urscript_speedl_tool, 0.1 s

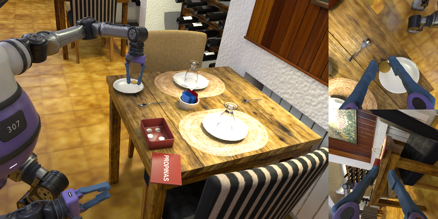R -102 695 572, 82 0 57, 0 100 0, 22. L -69 606 1138, 0 98 -21, -100 0 3, 29. Camera 696, 6 55 83, 99 -12 0

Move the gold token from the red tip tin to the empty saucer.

speedl(in_tool([0.000, 0.000, 0.000, 0.00, 0.00, 0.00]), a=5) # right
rq_move(199) # right
speedl(in_tool([-0.197, 0.088, -0.016, 0.00, 0.00, 0.00]), a=5) # left
rq_move(200) # left
